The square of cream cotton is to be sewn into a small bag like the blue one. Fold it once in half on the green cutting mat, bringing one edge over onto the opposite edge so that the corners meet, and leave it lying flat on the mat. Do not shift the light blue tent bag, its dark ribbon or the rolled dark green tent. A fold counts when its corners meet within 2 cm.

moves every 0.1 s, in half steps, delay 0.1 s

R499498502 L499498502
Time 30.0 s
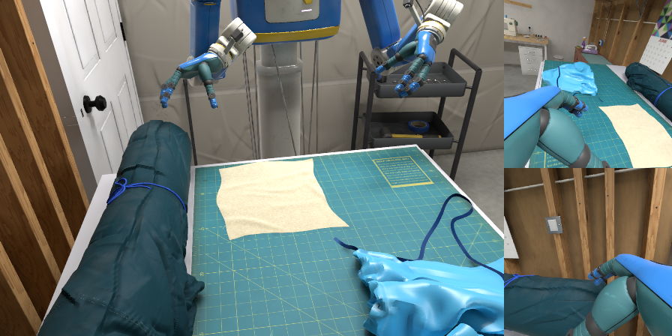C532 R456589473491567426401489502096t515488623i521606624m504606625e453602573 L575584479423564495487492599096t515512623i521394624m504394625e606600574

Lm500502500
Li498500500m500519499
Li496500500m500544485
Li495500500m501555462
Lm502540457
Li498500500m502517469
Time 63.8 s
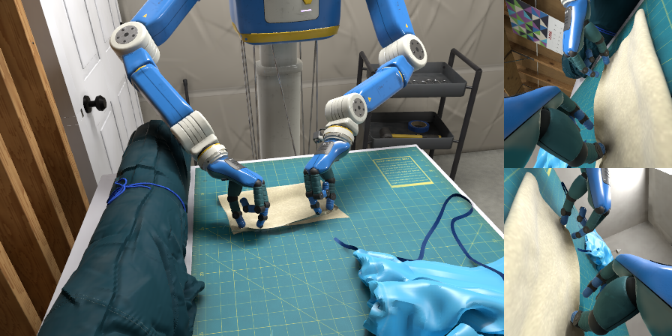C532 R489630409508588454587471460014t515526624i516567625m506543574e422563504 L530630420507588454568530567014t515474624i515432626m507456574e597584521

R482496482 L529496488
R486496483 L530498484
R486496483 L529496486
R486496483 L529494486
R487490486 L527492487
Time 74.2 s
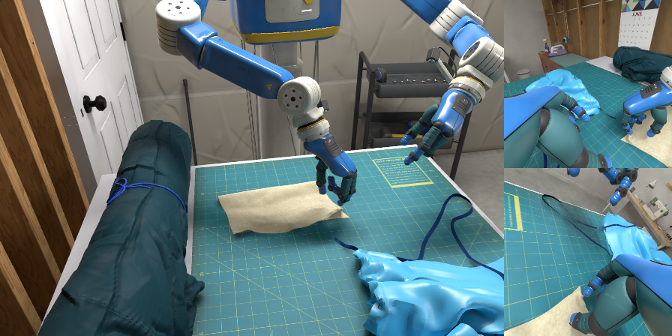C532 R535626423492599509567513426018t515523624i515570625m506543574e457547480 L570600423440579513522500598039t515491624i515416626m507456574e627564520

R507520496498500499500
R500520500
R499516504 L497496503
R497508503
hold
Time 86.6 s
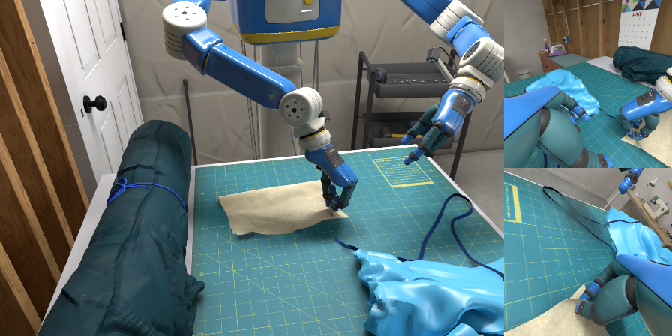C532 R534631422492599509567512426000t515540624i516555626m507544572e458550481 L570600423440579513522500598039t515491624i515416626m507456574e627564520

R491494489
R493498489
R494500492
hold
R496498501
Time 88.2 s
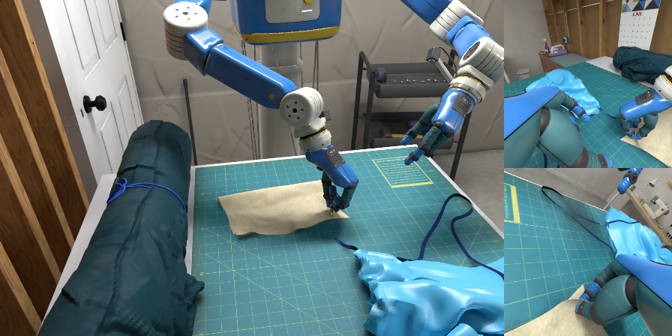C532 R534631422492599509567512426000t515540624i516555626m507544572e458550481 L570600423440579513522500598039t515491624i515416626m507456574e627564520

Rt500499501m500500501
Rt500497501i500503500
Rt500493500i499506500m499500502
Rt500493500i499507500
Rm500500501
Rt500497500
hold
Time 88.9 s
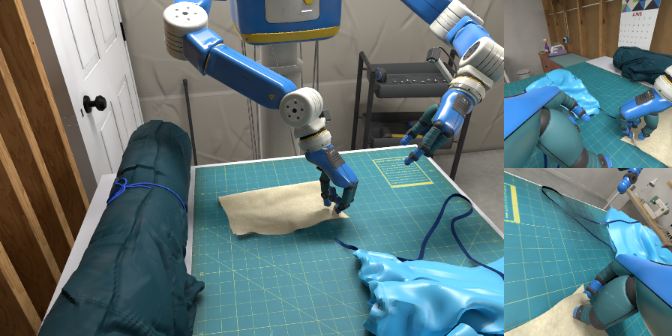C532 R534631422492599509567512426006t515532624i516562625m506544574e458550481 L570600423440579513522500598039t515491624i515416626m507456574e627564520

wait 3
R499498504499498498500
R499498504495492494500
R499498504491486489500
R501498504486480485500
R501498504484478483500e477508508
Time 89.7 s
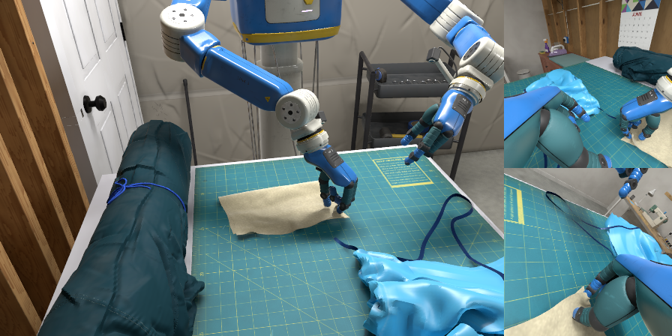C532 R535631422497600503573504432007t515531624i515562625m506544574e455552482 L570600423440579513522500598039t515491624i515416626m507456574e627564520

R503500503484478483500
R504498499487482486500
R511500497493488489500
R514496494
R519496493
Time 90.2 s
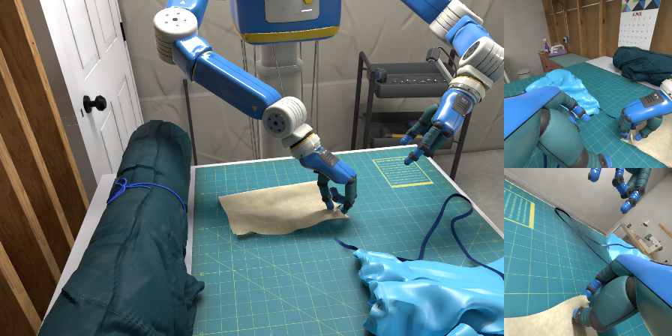C532 R537631420508600495581491442007t515531624i515562625m506544574e453553483 L570600423440579513522500598039t515491624i515416626m507456574e627564520

R517496492
R514498494
R512496495
hold
hold
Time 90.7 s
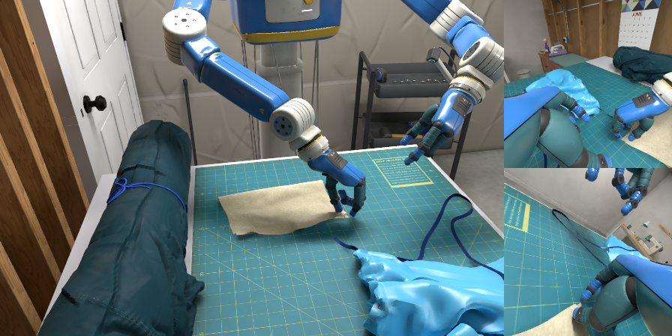C532 R541631418508600495581491442007t515531624i515562625m506544574e458554483 L570600423440579513522500598039t515491624i515416626m507456574e627564520

hold
R499498502
R500500500
R500502500
R500504500
hold
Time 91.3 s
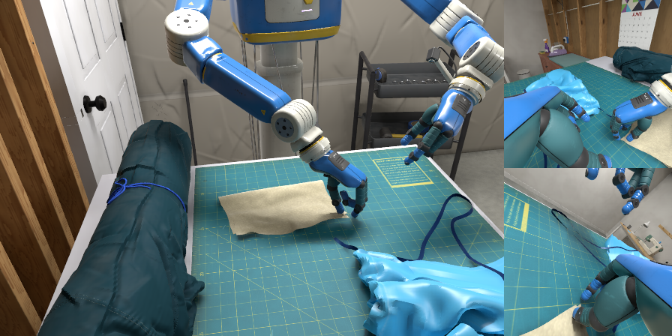C532 R541632418508600495581491442007t515531624i515562625m506544574e459554483 L570600423440579513522500598039t515491624i515416626m507456574e627564520

hold
hold
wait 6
R499492504
R497482503
R495470503
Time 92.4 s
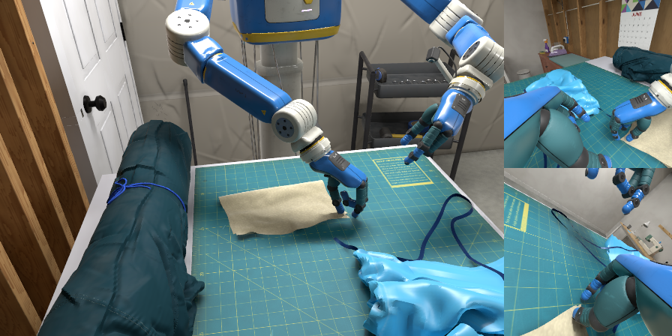C532 R541631418507600495581491442007t515531624i515562625m506544574e458554483 L570600423440579513522500598039t515491624i515416626m507456574e627564520

R491460502
R483458501
R477460500
R481474501
hold
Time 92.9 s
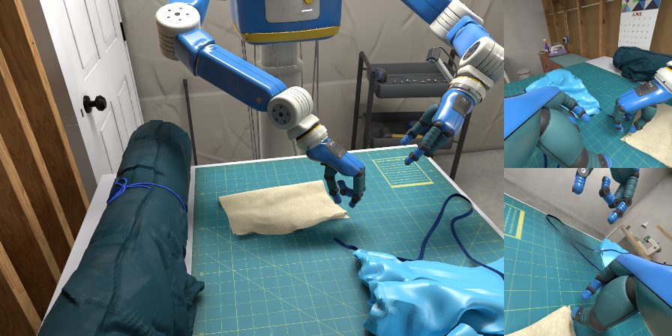C532 R538623417508600495581491442007t515531624i515562625m506544574e453549482 L570600423440579513522500598039t515491624i515416626m507456574e627564520

hold
hold
hold
R473496498493498502500t500495500i500505500
R444494492487498502500e461492505
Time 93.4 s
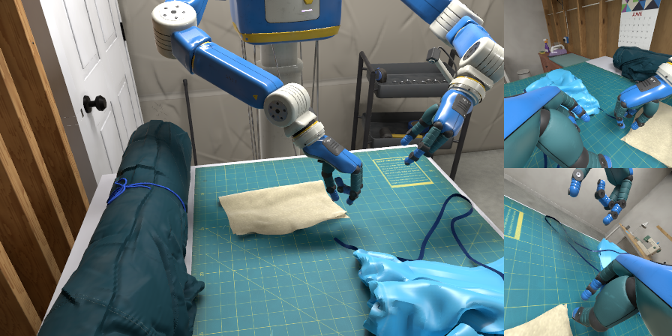C532 R538623417508600495581491442007t515531624i515562625m506544574e452549482 L570600423440579513522500598039t515491624i515416626m507456574e627564520

R415494483481496501500e438488513
R401492481477494501500
R392492478475492501500
R390492478475492501500
R388494477474494503500
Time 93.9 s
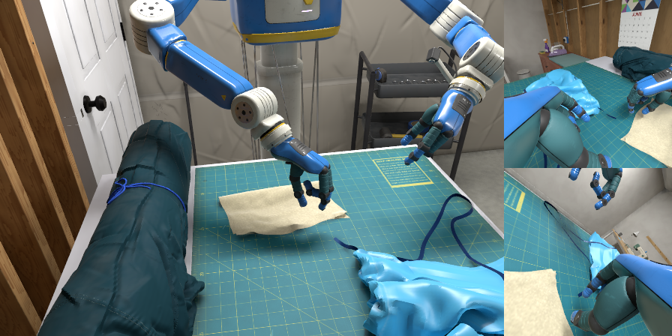C532 R516622412507597477584482448014t515527624i516567625m506544574e435547487 L570600423440579513522500598039t515491624i515416626m507456574e627564520

R390492478474494503500
R397492480474494503500
R404494480477494501500
R419496484480494503500
R435496487485494502500
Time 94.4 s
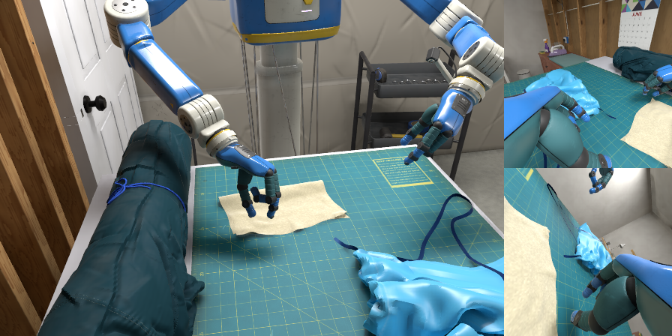C532 R491620405507591459586474457014t515526624i516567625m506544574e422548496 L569600423440579513522500598039t515491624i515416626m507456574e627564520

R462494493489496501500
R484496499
hold
hold
hold
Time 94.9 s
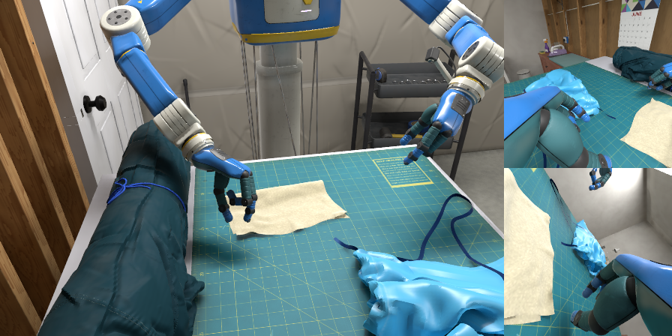C532 R484620403507588453587472460014t515526624i516567625m506544574e420553499 L569600423440579513522500598039t515491624i515416626m507456574e627564520

hold
hold
R503496503
R505496504
hold
hold
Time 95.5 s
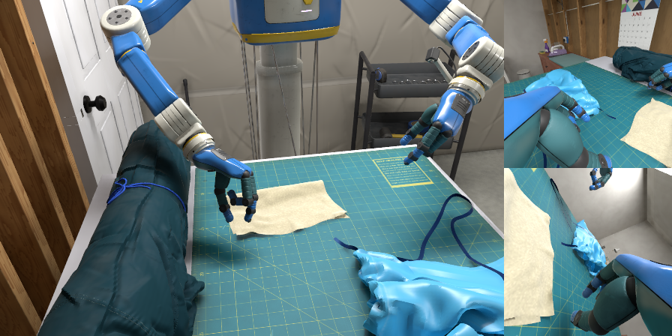C532 R485620403507588453587472460014t515526624i516567625m506544574e420553499 L569600423440579513522500598039t515491624i515416626m507456574e627564520

hold
R504500501509504498500
R509506498519506499500
R516510496528508498500
R518514495532508497500
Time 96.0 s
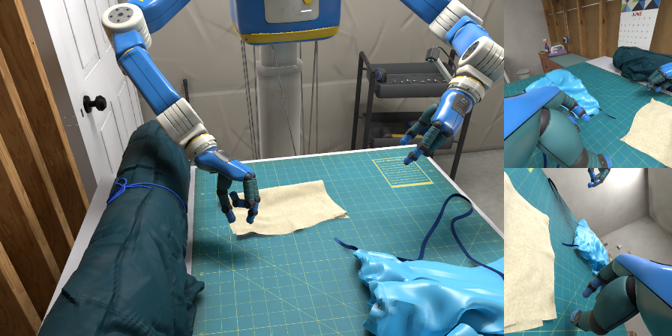C532 R486622403507592463586475455014t515526624i516567625m506544574e423551496 L569600423440579513522500598039t515491624i515416626m507456574e627564520

R519516493536510498500
R519518493538510499500
R516516494536510498500e561496464
R514518496532508497500
R509522497521506498500
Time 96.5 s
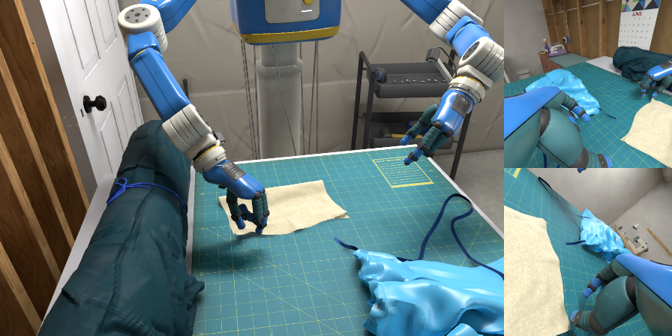C532 R490627402507599491581489443014t515526624i516567625m506544574e435551488 L569600423440579513522500598039t515491624i515416626m507456574e627564520

R504526499
R500524500
R498518501
hold
R499504504
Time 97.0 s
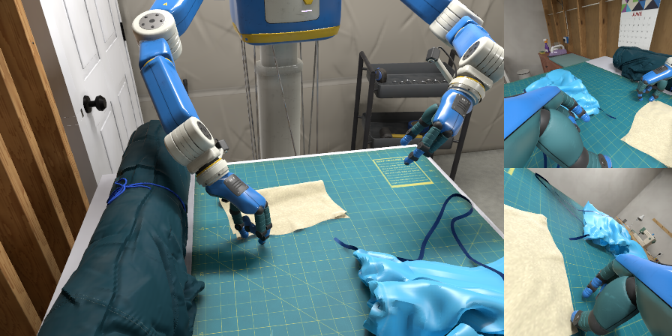C532 R491632401507600495581491441014t515527624i516567625m506544574e441554487 L569600423440579513522500598039t515491624i515416626m507456574e627564520

hold
hold
R496504505
R496504507
R493504508
R493502510t500498501
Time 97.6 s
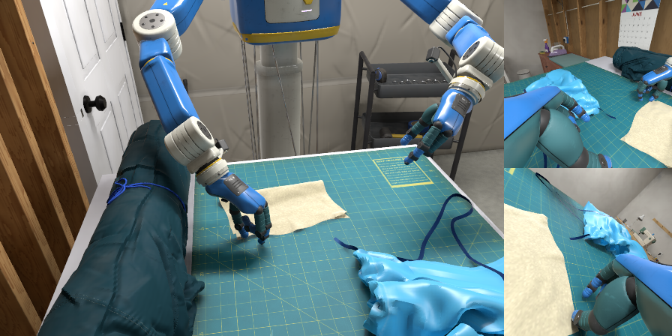C532 R491632402507600495581491441012t515528624i516567625m506544574e440554488 L570600423440579513522500598039t515491624i515416626m507456574e627564520

R492502512t500497501
R492502512t501495501
R493502510
R493502510t501493501
hold
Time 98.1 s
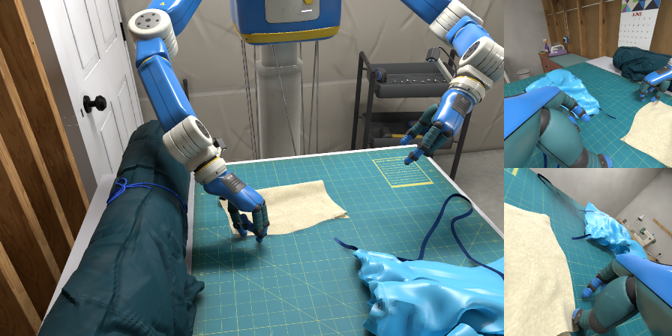C532 R489632403507600495581491442011t515529624i516567625m506544574e438554489 L570600423440579513522500598039t515491624i515416626m507456574e627564520

Rt500494501
Rt500494501
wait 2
R494478505501502498500t500494502
R495454503503504497500
R496436501507514490500t500498501
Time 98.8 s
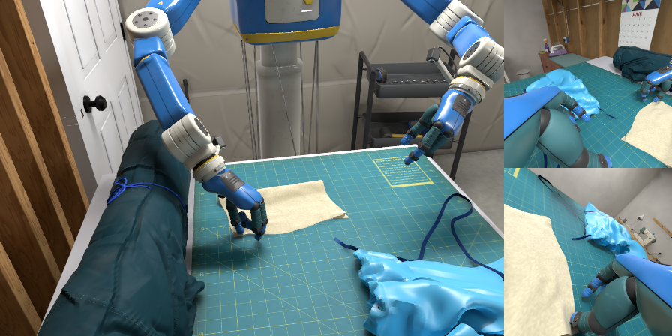C532 R489628404508600496580491440018t515522626i516567625m506544574e435552489 L570600423440579514522500598039t515491624i515416626m507456574e627564520

R498436501513522483500t500503499
R492442506519528478500t500504499
R487444509519528477500t500504499e471472506
R481452513520530475500
R478456517520530475500
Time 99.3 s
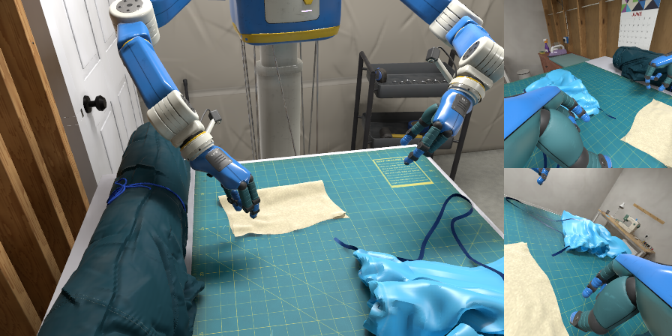C532 R487615405525597506563489424014t515526625i516567625m506544574e427544491 L569600423440579513522500598039t515491624i515416626m507456574e627564520

R475460522522530475500
R473460521521528477500
R474460524519530477500
R475462522519530477500
R477464522519528477500
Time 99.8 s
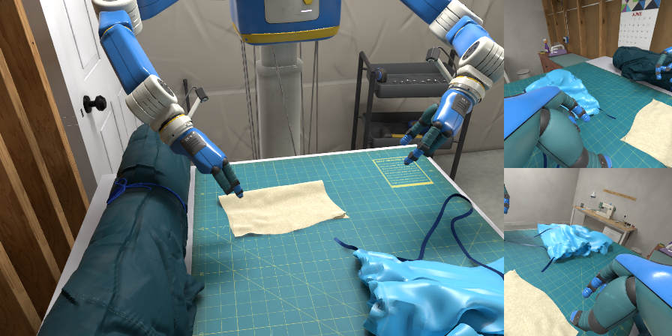C532 R482606410546588513540493409014t515526625i516567625m506544574e416540497 L569600423440579513522500598039t515491624i515416626m507456574e627564520

R478466518519524478500
R482472518516522482500
R487476515513518485500
R493484510
R496490505503504497500
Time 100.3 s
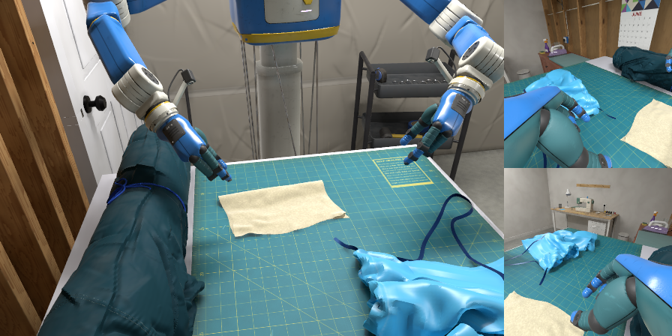C532 R478600413560579514524500403014t515526625i516567625m506544574e410536502 L569600423440579513522500598039t515491624i515416626m507456574e627564520

hold
hold
R519506499494492505500
R538516499488486511500
R557524498484478518500
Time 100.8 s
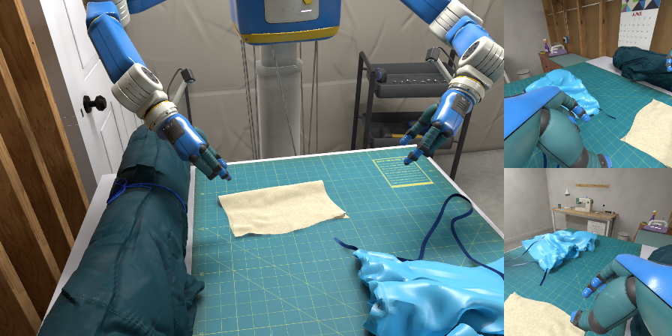C532 R481601413557581515528498404014t515526625i516567625m506544574e412538500 L569600423440579513522500598039t515491624i515416626m507456574e627564520

R566528496481474522500e545508459
R573532494481472523500
R574534495481472523500
R574534495481472523500
R572536496479470523500
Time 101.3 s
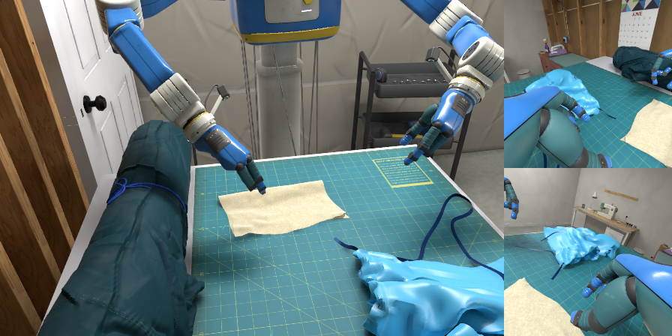C532 R497610411538592512550491414014t515526625i516567625m506544574e424540491 L569600423440579513522500598039t515491624i515416626m507456574e627564520

R574534497478470525500
R574536497478470525500
R574532495479472523500e575508464
R574536497481470523500
R568534497481472523500
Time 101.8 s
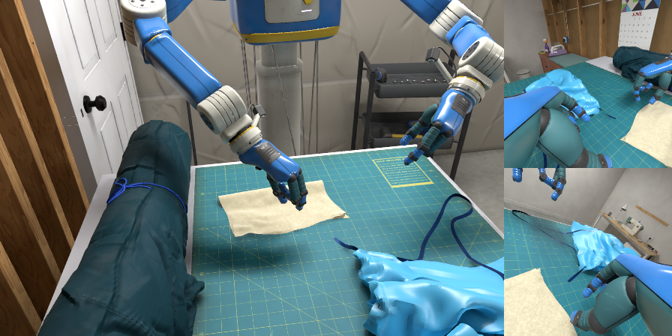C532 R514620409517598502571489431014t515526625i516567625m506544574e440543484 L569600423440579513522500598039t515491624i515416626m507456574e627564520

R558536500482476520500
R543538502486484513500
R529542502493492508500
R513540504
R507530504
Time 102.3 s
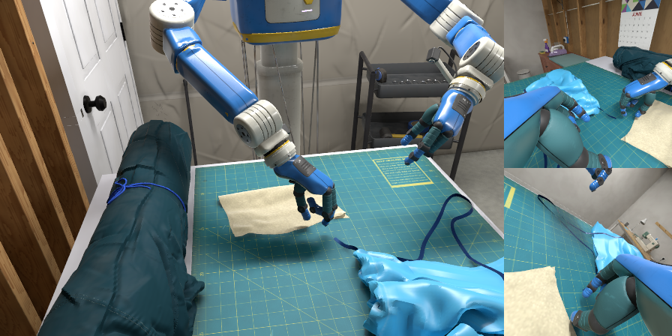C532 R524630409507600495581492441014t515526625i516567625m506544574e453549482 L570600423440579513522500598039t515491624i515416626m507456574e627564520

R501516502498500499500
hold
R498504501
R498504499
R499504498
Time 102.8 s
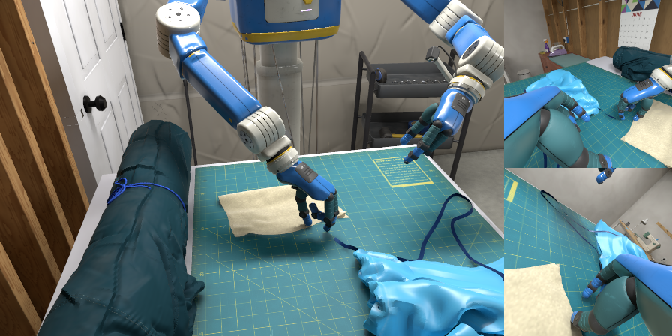C532 R524632408507600495581491442015t516526625i516567625m506544574e454551482 L570600424440579513522500598039t515491624i515416626m507456574e627564520

R499504498
R497504495
hold
Rt498502499
R498504501
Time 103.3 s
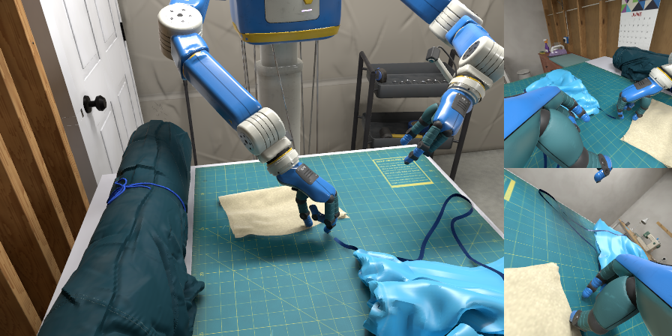C532 R524632407507600495581492442013t516527624i516567625m506544574e455551482 L570600423440579513522500598039t515491624i515416626m507456574e627564520

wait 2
Rt498500500
R497490503
R493468502
R472458496
R438464490t501499501
R409482490e450498512
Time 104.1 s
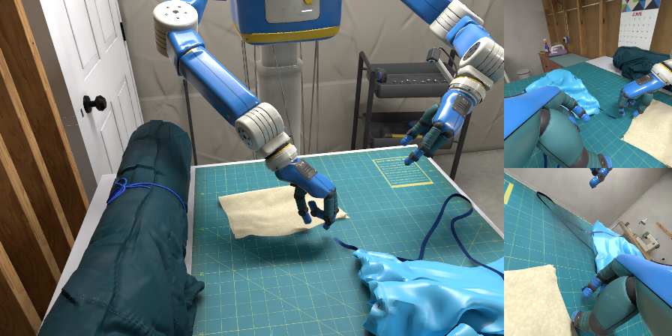C532 R521627406507600494581491441013t514527624i516567625m506544574e449548482 L570600423440579514522500598039t515491624i515416626m507456574e627564520

R393490487501500498500e451506517
R391496487e457510519
R396496484
R418506488
R446520492
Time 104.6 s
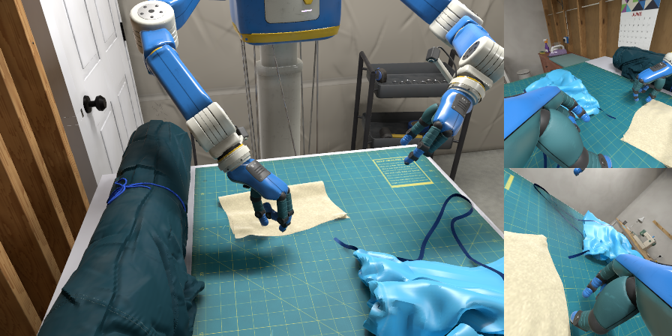C532 R497626402507600495581491442014t515526625i516567625m506544574e439550486 L569600423440579513522500598039t515491624i515416626m507456574e627564520

R473530498
R489530501
R496520501
R499510504
hold
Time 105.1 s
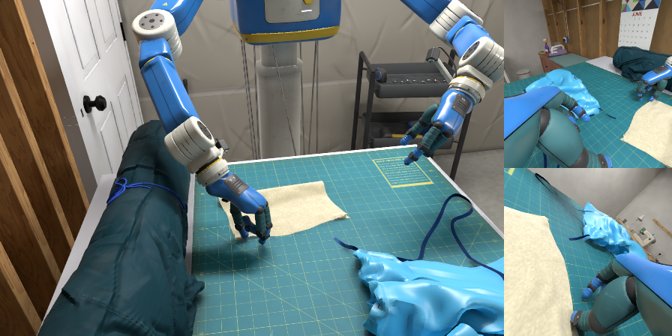C532 R491632401508600495581491442015t515526625i516567625m506544574e441554487 L570600423440579513522500598039t515491624i515416626m507456574e627564520

R498504508
R495504509
R495504511t501499500
R495504511
R494504513
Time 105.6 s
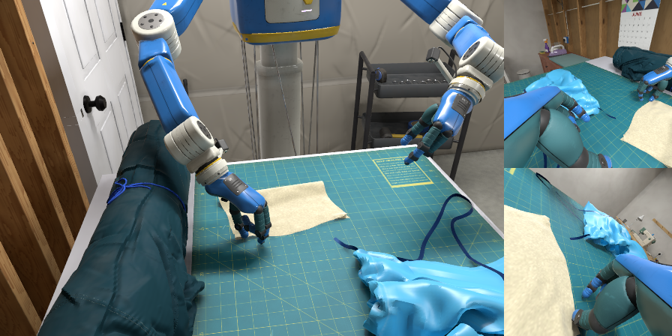C532 R490632402507600495581491442011t514529624i516567625m506544574e439554488 L570600423440579513522500598039t515491624i515416626m507456574e627564520

R494502513t501495501
R494502513
Rt501494501
Rt501494501
R498502506t501493501
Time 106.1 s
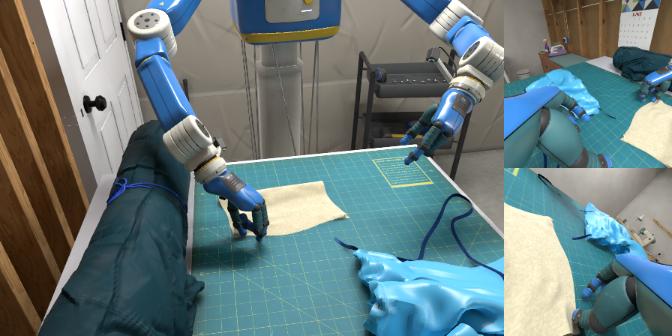C532 R490632404507600495581491442012t515528624i516567625m506544574e437554489 L570600423440579513522500598039t515491624i515416626m507456574e627564520

hold
Rt501493501
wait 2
R496480505501502498500
R497456503503504497500
R496436501507514490500t500499501e474462495
R498434501515522484500t500503500
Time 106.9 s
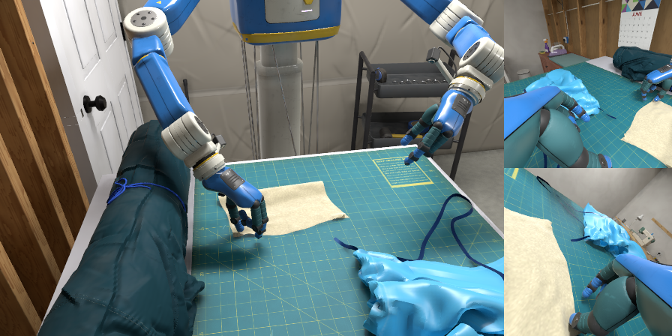C532 R489627404509600496579491440019t516522625i516567625m506544574e434550489 L569600423440579514522500598039t515491624i515416626m507456574e627564520

R493440502519528478500t499504500
R491446502519528477500
R483452501520530475500
R479456502522530475500t500501499
R476460503522530475500
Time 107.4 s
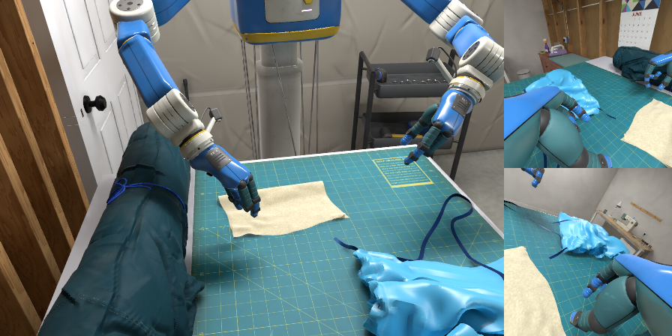C532 R488614404527596507561489422015t515525625i516567625m506544574e427544491 L570600423440579513522500598039t515491624i515416626m507456574e627564520

R476460503519530477500
R478462504519530477500
R476460503519528477500
R478464504519528477500
R478466504519526478500
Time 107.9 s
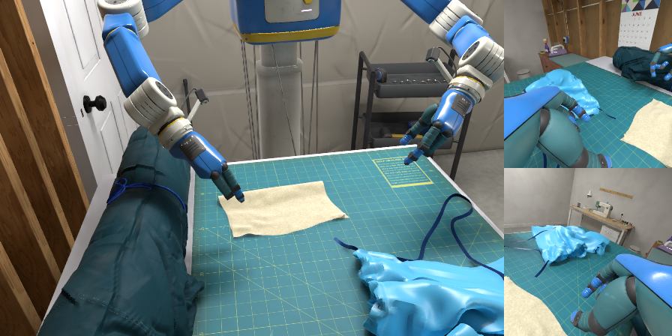C532 R483605404548587514538494408014t515526624i516567625m506544574e420541494 L569600423440579513522500598039t515491624i515416626m507456574e627564520

R482472503516522482500e486484506
R489474503510518486500e488486505
R493484502507510492500e495490503
R499492504503504497500
hold
